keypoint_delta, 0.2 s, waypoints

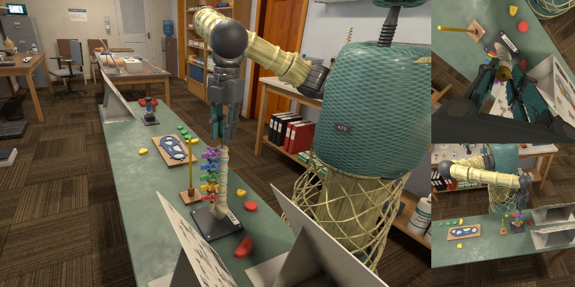R 30 261 610, -1 100 0, 83 1 -55, 25. Base. Camera 1316, 2 44 90, 100 -3 0

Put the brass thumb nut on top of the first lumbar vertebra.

R500505500509500495492500506 B500500500
